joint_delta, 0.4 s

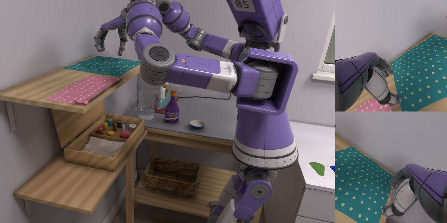R joints 100 36 -56 93 57 -97 45, 551 -157 460, 13 0 -99, 99 -1 13, 57, tips 15 11 124, 21 83 125, 4 83 125, -13 83 122. L joints 103 23 -59 89 52 -99 52, 551 62 463, 14 0 -99, -99 1 -14, 58, tips 15 -10 124, 21 -83 126, 4 -83 125, -12 -83 122. Torso joints 534. Base. Camera 98 1045 676, 20 -90 -40, -97 -24 6

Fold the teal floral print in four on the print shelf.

R504458485403485519471500t500500500i500499500m500500500r500499500 L500464495388502549432501t500500500i500500500m500500500r500500500 B500500500
